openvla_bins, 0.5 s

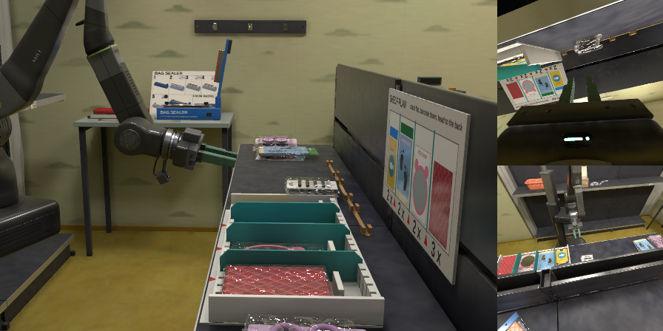R -40 -14 1220, 97 23 2, 7 -38 92, 21. Base. Camera 342, 0 -98 -22

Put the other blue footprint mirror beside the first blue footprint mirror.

142 110 203 195 141 138 50 128 128 128
